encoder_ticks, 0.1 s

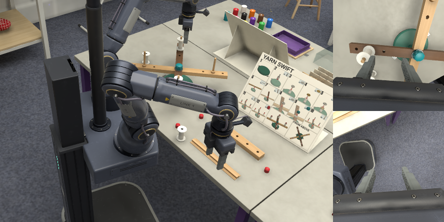R joints -3 -20 -37 106 -29 80 -31, 208 -476 313, 0 0 -100, 0 -100 0, 58. L joints -5 36 -25 71 -5 70 -43, 545 352 227, 0 0 -100, -48 -88 0, 57. Torso joints 594. Base. Camera -361 -1153 1260, 36 66 -66, 90 -43 7
2011,1817,1623,3249,1715,2959,1694,58,1995,2459,1758,2854,1993,2847,1557,57,594,0,0,2048

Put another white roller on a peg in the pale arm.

2011,1817,1623,3249,1716,2959,1694,58,1921,2445,1761,2945,1978,2796,1638,57,594,0,0,2048
